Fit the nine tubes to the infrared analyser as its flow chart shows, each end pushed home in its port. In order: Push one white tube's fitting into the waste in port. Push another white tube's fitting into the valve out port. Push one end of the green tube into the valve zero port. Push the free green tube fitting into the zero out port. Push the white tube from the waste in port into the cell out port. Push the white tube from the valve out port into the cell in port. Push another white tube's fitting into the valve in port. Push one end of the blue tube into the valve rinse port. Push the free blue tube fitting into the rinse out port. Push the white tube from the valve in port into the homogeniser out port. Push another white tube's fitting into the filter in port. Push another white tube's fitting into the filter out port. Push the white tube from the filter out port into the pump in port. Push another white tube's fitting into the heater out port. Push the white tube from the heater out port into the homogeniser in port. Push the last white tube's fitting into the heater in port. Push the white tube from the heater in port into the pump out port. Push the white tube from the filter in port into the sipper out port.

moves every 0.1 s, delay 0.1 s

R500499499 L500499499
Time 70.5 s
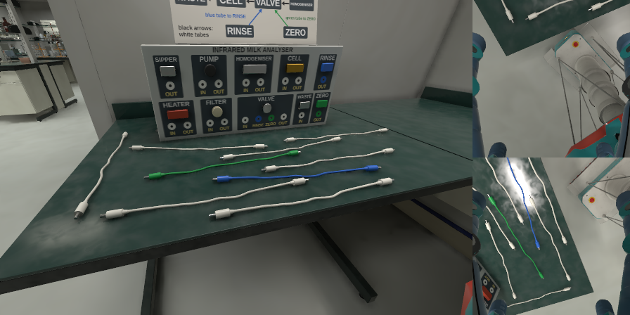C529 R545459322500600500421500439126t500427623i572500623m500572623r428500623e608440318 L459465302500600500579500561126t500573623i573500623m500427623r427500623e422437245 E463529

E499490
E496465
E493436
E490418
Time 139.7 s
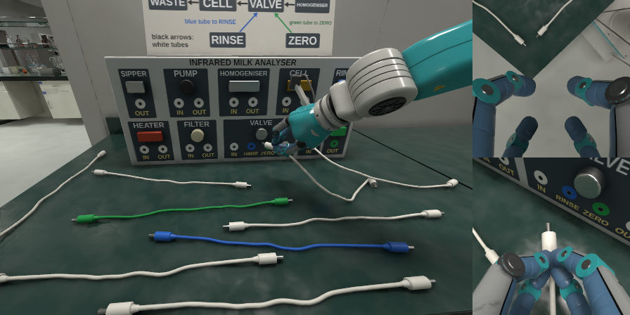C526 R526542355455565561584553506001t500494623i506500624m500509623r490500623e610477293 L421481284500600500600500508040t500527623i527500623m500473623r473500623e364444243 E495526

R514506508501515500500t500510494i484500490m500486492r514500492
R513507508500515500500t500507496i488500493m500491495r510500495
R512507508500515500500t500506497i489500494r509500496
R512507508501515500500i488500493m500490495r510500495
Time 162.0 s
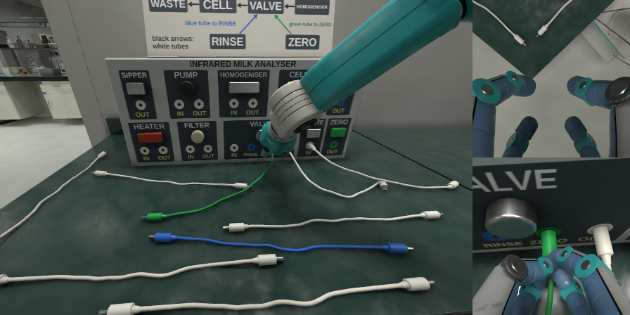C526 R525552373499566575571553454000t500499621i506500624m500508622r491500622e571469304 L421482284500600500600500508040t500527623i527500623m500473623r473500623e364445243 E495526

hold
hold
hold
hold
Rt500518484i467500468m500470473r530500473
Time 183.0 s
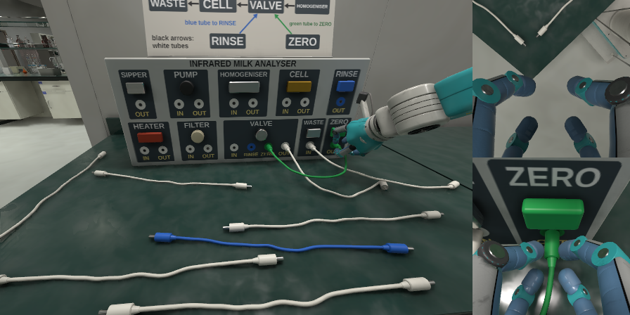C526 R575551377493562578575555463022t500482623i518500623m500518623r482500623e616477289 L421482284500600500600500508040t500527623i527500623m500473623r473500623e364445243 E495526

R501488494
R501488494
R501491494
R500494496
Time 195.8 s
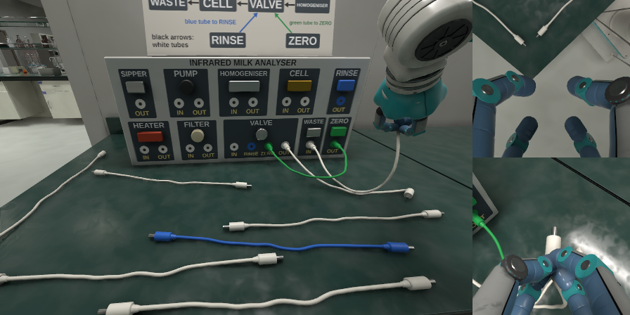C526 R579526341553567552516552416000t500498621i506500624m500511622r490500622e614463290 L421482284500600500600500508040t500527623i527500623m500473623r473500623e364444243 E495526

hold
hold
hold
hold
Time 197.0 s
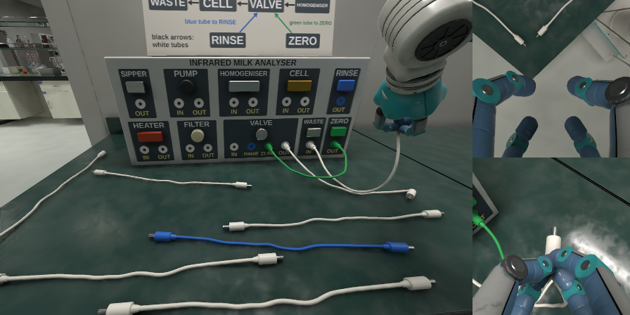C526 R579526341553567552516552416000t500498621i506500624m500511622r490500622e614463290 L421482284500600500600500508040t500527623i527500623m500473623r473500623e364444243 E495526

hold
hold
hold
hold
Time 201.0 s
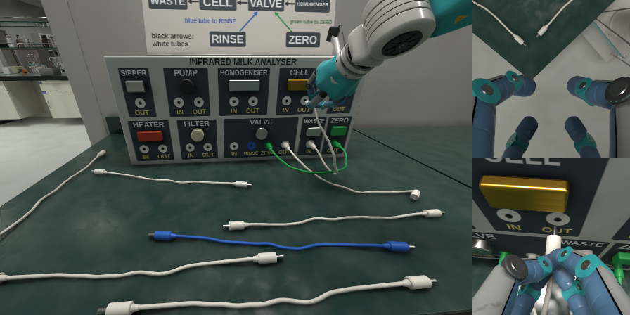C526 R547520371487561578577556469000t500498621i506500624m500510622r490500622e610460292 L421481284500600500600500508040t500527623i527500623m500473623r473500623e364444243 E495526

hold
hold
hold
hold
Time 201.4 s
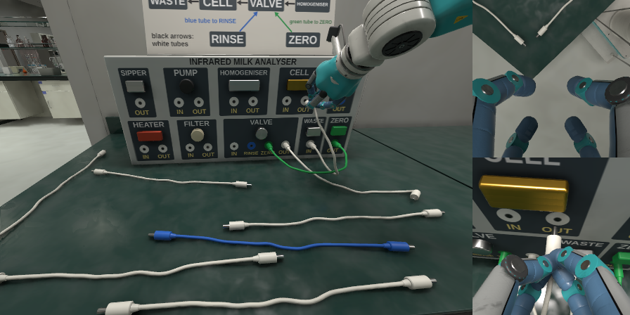C526 R547520371487561578577556469000t500498621i506500624m500510622r490500622e610460292 L421481284500600500600500508040t500527623i527500623m500473623r473500623e364444243 E495526

hold
hold
R501497501
R501497502
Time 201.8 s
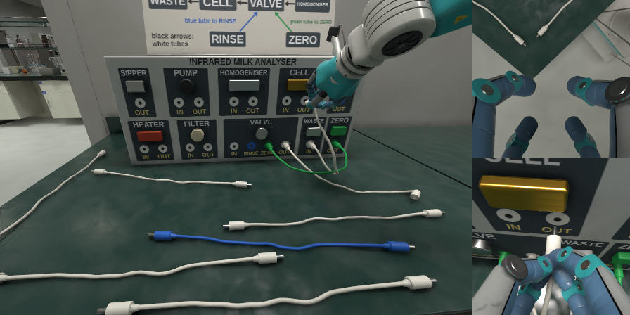C526 R547520371487561578577556469000t500498621i506500624m500510622r490500622e610460292 L421481284500600500600500508040t500527623i527500623m500473623r473500623e364444243 E495526

R501497503
R501498502
R501498501
R501498501
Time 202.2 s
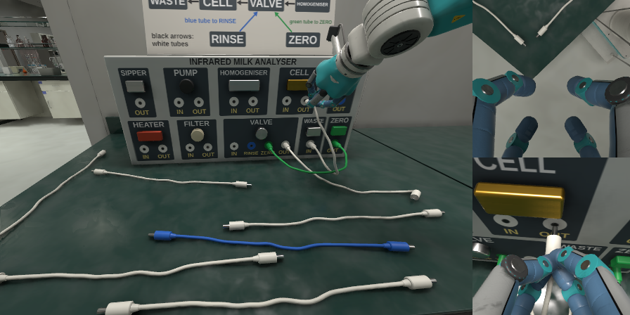C526 R548520372487561578577556469000t500498621i506500624m500510622r490500622e610460292 L421481284500600500600500508040t500527623i527500623m500473623r473500623e364444243 E495526

R500498501
R499498501
R500497501
R500497501
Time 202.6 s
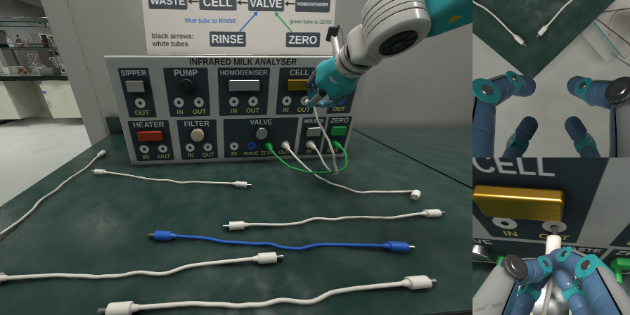C526 R548520373487561578577556469000t500498621i506500624m500510622r490500622e610460292 L421481284500600500600500508040t500527623i527500623m500473623r473500623e364444243 E495526

R500498502
R500498503
R500498503
R500498502
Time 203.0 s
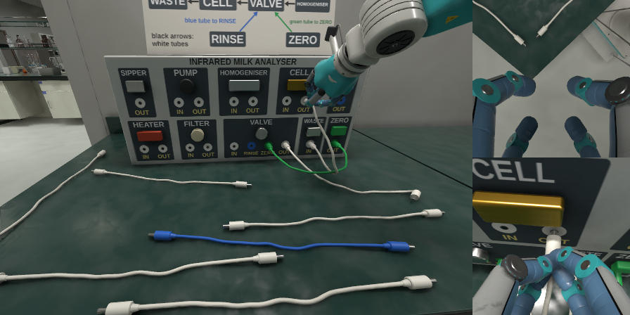C526 R548519375487561578577556469000t500498621i506500624m500510622r490500622e609460293 L421481284500600500600500508040t500527623i527500623m500473623r473500623e364444243 E495526

R500498502
R500498502
R500498503
R500498503
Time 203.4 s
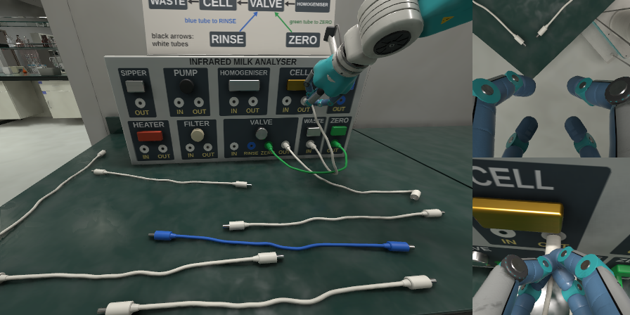C526 R548519376487561578577556469000t500498621i506500624m500510622r490500622e608460293 L421481284500600500600500508040t500527623i527500623m500473623r473500623e364444243 E495526

R501498503t500521484i466500469m500470475r529500476
R501498504t500523481i463500464m500467471r532500472
Rt500525478i461500459m500464466r535500467
R500499500500500500500t500526476i460500456m500463464r536500465
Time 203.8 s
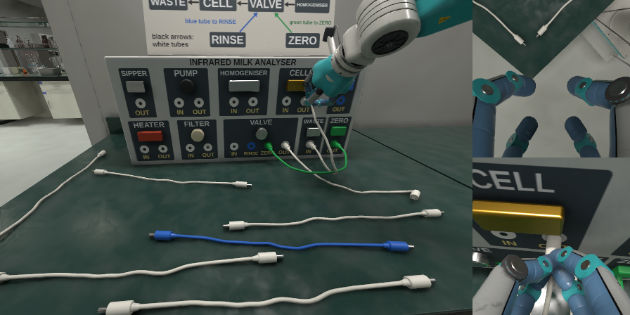C526 R547519376487562578577556469000t500499621i506500624m500511622r490500622e608460294 L421481284500600500600500508040t500527623i527500623m500473623r473500623e364444243 E495526

R501499500
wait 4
Rr535500465
Rt500517484i469500470m500471475r528500476
R501498499t500499496i490500490m500489492r510500493
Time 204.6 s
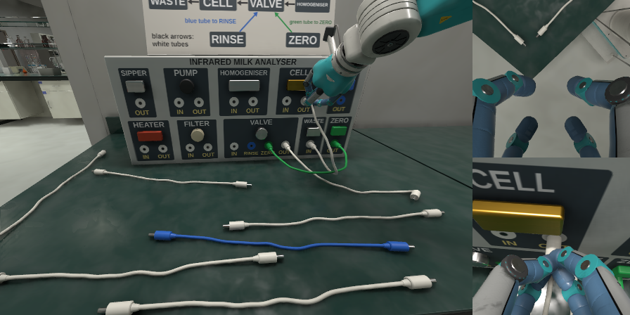C526 R547519376487562578577556469000t500499621i506500624m500510622r490500622e608460293 L421481284500600500600500508040t500527623i527500623m500473623r473500623e364444243 E495526

Rt500485502i509500499m500505500r494500501
R501498499501501499500t500485503i511500500m500508501r491500501
Rm500509502r490500502
R500499499500500500500m500506501r491500502
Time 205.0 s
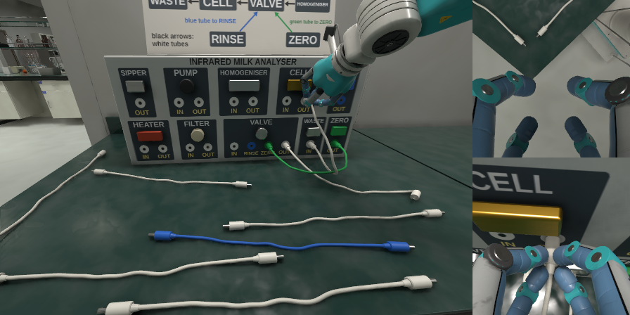C526 R548519376488561578577555469016t500485622i513500622m500515622r486500622e608460293 L421481284500600500600500508040t500527623i527500623m500473623r473500623e364444243 E495526

Rm500502501r497500501
R500498499r501500500
R500498497m500499500
R500498496
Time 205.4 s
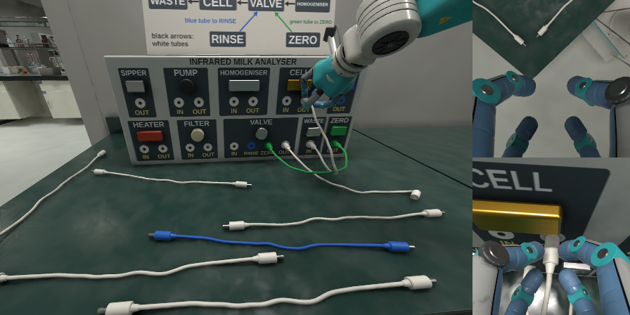C526 R548520376488561578577555469022t500483623i517500623m500519623r481500623e608461293 L421481284500600500600500508040t500527623i527500623m500473623r473500623e364444243 E495526

R500496494
R500495493 L500499499
R501493491
R501493489
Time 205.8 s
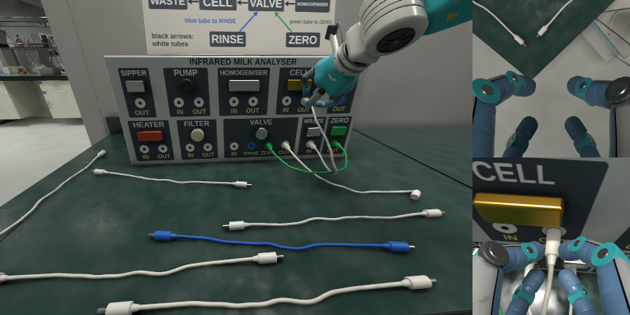C526 R548519374488561578577555469022t500483623i517500623m500518623r482500623e609460292 L421482284500600500600500508040t500527623i527500623m500473623r473500623e364444243 E495526

R501493489
R501493490
R501495494
hold
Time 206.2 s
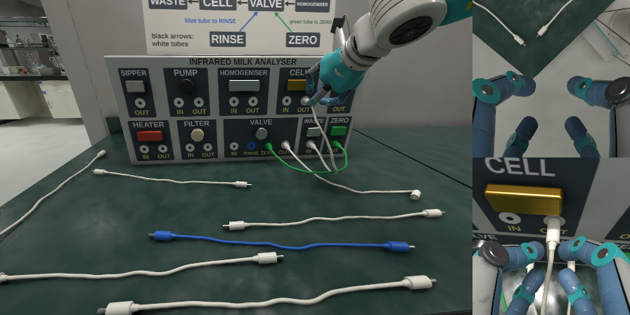C526 R548516369488561578577555469022t500483623i517500623m500518623r482500623e612459291 L421482284500600500600500508040t500527623i527500623m500473623r473500623e364444243 E495526

hold
R503500495498503500500 Le499495499
R507503489497506500500
R513505484495510501500
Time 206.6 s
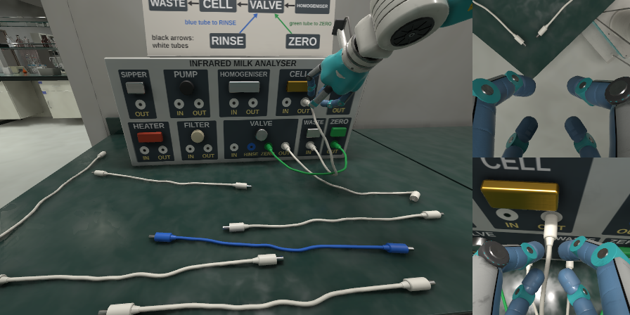C526 R550519367491563577576555464022t500483623i517500623m500518623r482500623e612459290 L421483284500600500600500508040t500527623i527500623m500473623r473500623e364445242 E495526

R517507481493513501500
R517505481493514501500
R516506482493514501500t500504500i496500500m500496500r504500500
R515507482493514501500i495500500m500495500
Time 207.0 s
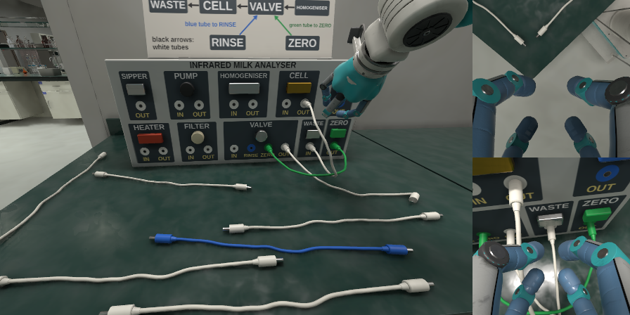C526 R558523359505571570565551444020t500484623i517500623m500517623r483500623e614459289 L421483284500600500600500508040t500527623i527500623m500473623r473500623e364445242 E495526

R515508482493515501500t500505500m500495500r505500500
R516509483492515501500t500505500i495500500m500495500r505500500
R516509484492514501500t500502500i498500500m500497500r503500500e500498500
R515509485493514501500t500507496i488500494m500488494r512500494
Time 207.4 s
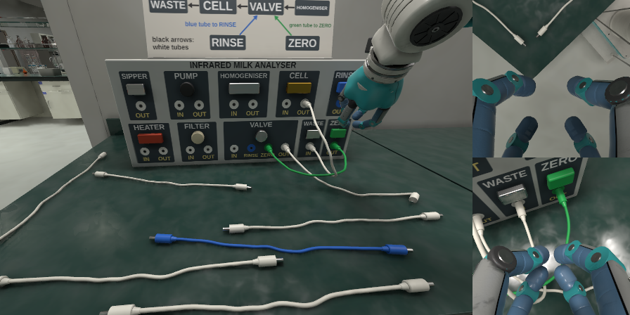C526 R564527352516578561552546428010t500489623i512500623m500512623r488500623e615460289 L421484284500600500600500508040t500527623i527500623m500473623r473500623e364445242 E495526

R515509486493514501500t500501500i498500500m500498500r502500500
R515511487494514503500t500507497i490500495m500490495r510500495
R515510489495514505500t500513493i482500488m500482488r518500488
R515512489495514505500t500498501i501500501m500501501r498500501
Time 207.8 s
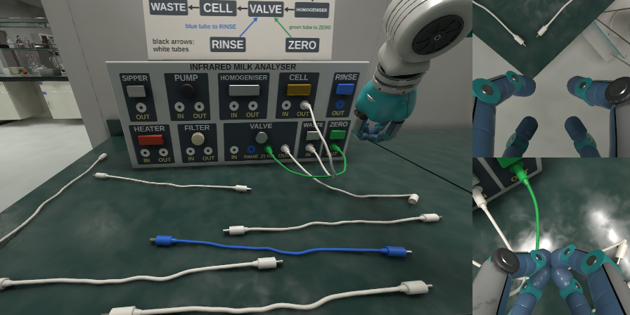C526 R571534345525585547531539413000t500493621i506500621m500507621r494500621e617462288 L421485284500600500600500508040t500527623i527500623m500473623r473500623e364445242 E495526

R514512489495514505500t500497502i503500502m500503502
R513513489495514506500r497500502
R513513490495514506500
R514514491495514505500
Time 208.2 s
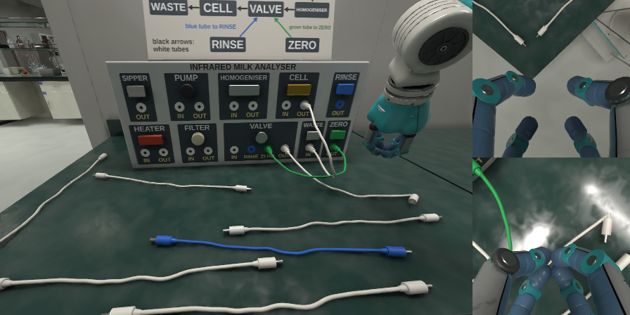C526 R577540341527589536511534407006t500490623i509500623m500509623r490500623e619464286 L421484284500600500600500508040t500527623i527500623m500473623r473500623e364445242 E495526

R514514492495514505500
R514515493495514506500
R513515493495514506500
R513516493495514506500
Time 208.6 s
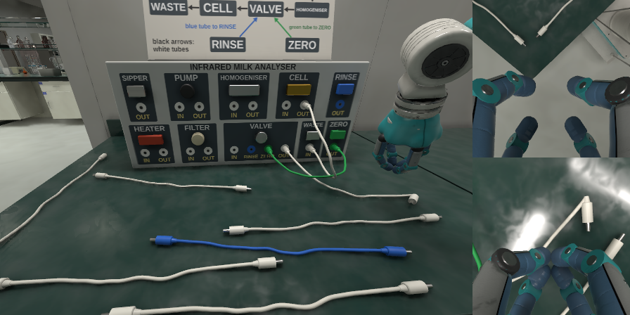C526 R583548338526594523487527404006t500490623i509500623m500509623r490500623e621468285 L421484284500600500600500508040t500527623i527500623m500473623r473500623e364445242 E495526

R513515494495514505500
R511514496495513505500e501505499
R508513497496511504500 Le501503501
R505510498497508503500
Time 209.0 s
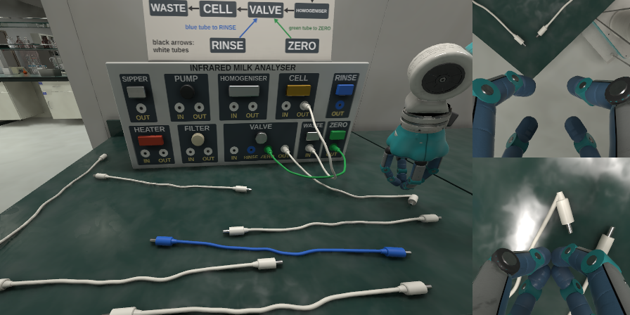C526 R588555335521597510465517408006t500490623i509500623m500509623r490500623e623472284 L421484284500600500600500508040t500527623i527500623m500473623r473500623e364445242 E495526

R504507498498505502500
R503501499500503501500
Re499497501
R500498499500500500500
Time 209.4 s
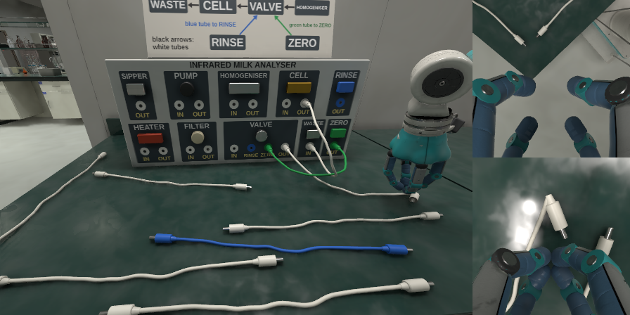C526 R589557335520598507459515410006t500490623i509500623m500509623r490500623e623473283 L421483284500600500600500508040t500527623i527500623m500473623r473500623e364445242 E495526

hold
R500498500
R499500500
R498502500
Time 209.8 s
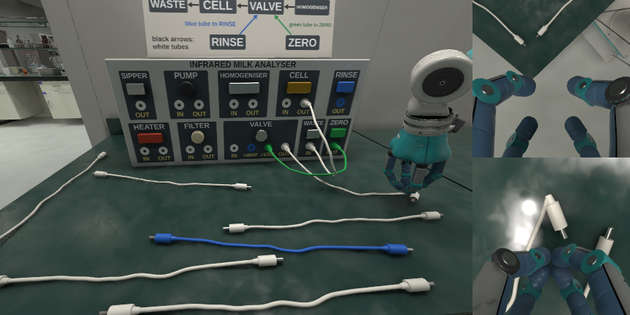C526 R589557335520598507459515410006t500490623i509500623m500509623r490500623e623472284 L421483284500600500600500508040t500527623i527500623m500473623r473500623e364445242 E495526

R498504499
R498504499
R499504499
R499504499
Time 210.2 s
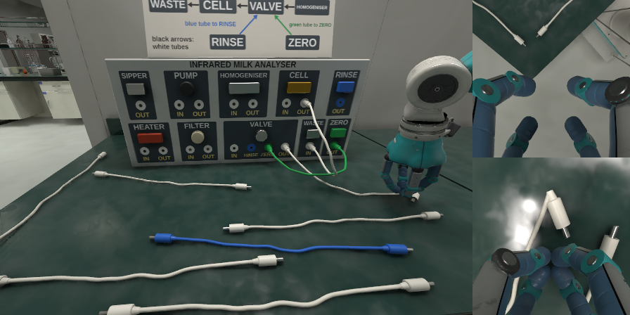C526 R588559335520598507460515410006t500490623i509500623m500509623r490500623e622473284 L421483284500600500600500508040t500527623i527500623m500473623r473500623e364445242 E495526

R499504499
R499504499
R499504499
R500503499
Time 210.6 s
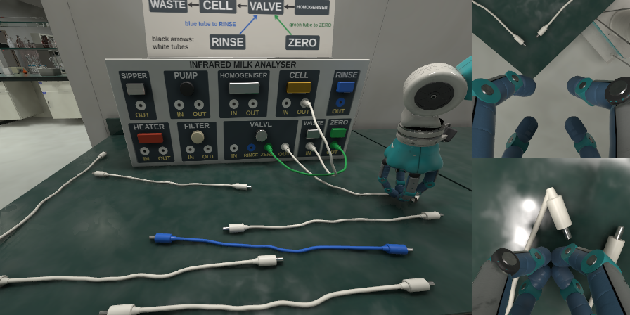C526 R588562335520598507460515410006t500490623i509500623m500509623r490500623e621474285 L421483284500600500600500508040t500527623i527500623m500473623r473500623e364445242 E495526

R501502499
R503501499
R505500499
R506500499
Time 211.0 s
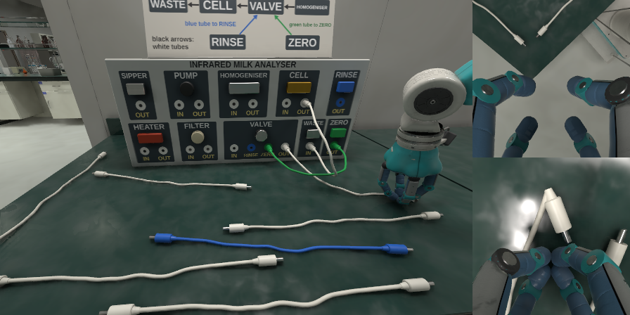C526 R588563334520598507460515410006t500490623i509500623m500509623r490500623e621476285 L421483284500600500600500508040t500527623i527500623m500473623r473500623e364445242 E495526

R505500498
R505499498
R506498499
R506498499
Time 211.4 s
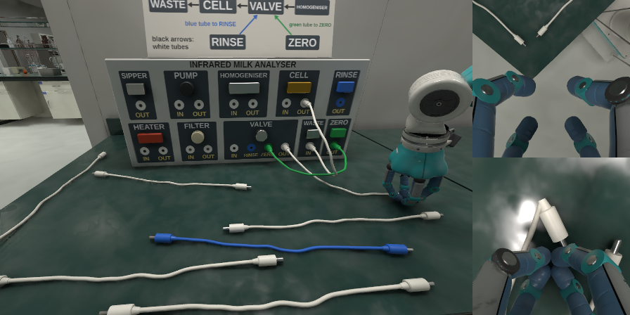C526 R591564334520598507460515410006t500490623i509500623m500509623r490500623e623475283 L421483284500600500600500508040t500527623i527500623m500473623r473500623e364445242 E495526

R506498498
R505498498
R505498498
R506498498
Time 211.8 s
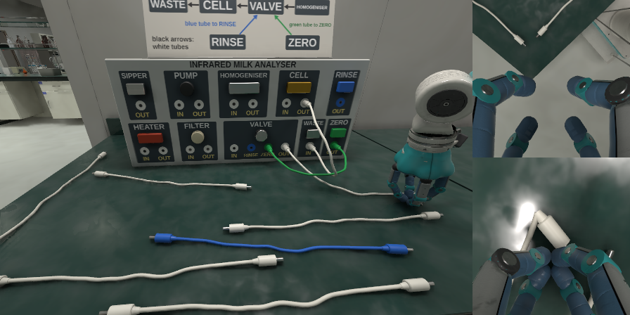C526 R593564334520598507460515410006t500490623i509500623m500509623r490500623e624475283 L421483284500600500600500508040t500527623i527500623m500473623r473500623e364445242 E495526

R506498498
R506498498499499500500
R505498498
R505498498500498500500
